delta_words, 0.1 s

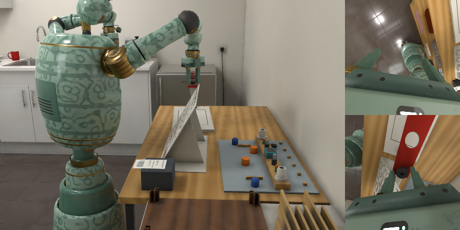R 97 346 1755, 0 100 0, 87 0 49, 40. L -352 240 2020, 0 100 0, 71 0 -71, 110. Base. Camera 609, 0 28 96, 100 2 0

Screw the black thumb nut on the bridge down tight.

R up 2 near 1 ccw 1 L right 0 B500500500
